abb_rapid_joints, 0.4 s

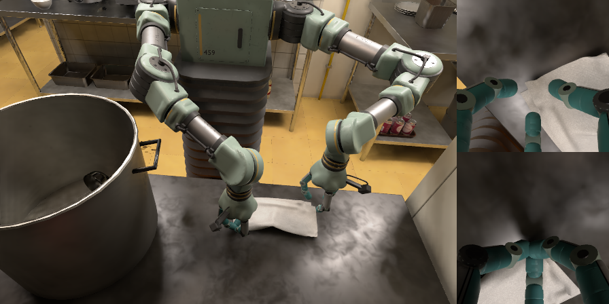R joints 89 -10 -118 55 -96 79 10, 550 86 19, 0 0 -100, -88 -48 0, 0, tips 0 -10 143, 6 -1 141, -3 4 141. L joints 84 56 -99 107 -126 92 25, 462 311 48, 0 0 -100, 100 0 0, 38, tips 0 27 146, 23 -13 146, -23 -13 147. Torso joints 447. Camera 960 82 693, -72 -4 -70, -9 100 3
T_ROB_R: MoveAbsJ [88.7,-9.6,-118.0,54.5,-96.4,78.9,10.0], vmax, fine, tool0;
T_ROB_R: g_MoveTo 0.0;
T_ROB_R: Set_thumb [0.0,-9.9,143.3];
T_ROB_R: Set_index [5.8,-0.9,140.7];
T_ROB_R: Set_middle [-3.1,3.8,141.0];
T_ROB_L: MoveAbsJ [83.6,56.2,-99.0,107.2,-125.8,92.2,24.5], vmax, fine, tool0;
T_ROB_L: g_MoveTo 37.8;
T_ROB_L: Set_thumb [0.0,27.0,146.4];
T_ROB_L: Set_index [23.3,-13.3,146.3];
T_ROB_L: Set_middle [-23.4,-13.3,146.5];
Set_torso [446.9];

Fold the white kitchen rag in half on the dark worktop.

T_ROB_R: MoveAbsJ [88.7,-9.6,-118.0,54.6,-96.4,78.9,10.1], vmax, fine, tool0;
T_ROB_R: g_MoveTo 22.3;
T_ROB_R: Set_thumb [0.0,12.1,128.2];
T_ROB_R: Set_index [-19.6,-10.9,119.4];
T_ROB_R: Set_middle [19.6,-11.7,119.9];
T_ROB_L: MoveAbsJ [82.8,56.4,-98.4,107.8,-126.2,92.2,28.3], vmax, fine, tool0;
T_ROB_L: g_MoveTo 30.0;
T_ROB_L: Set_thumb [0.0,22.5,144.4];
T_ROB_L: Set_index [17.8,-10.3,143.8];
T_ROB_L: Set_middle [-16.9,-10.3,144.0];
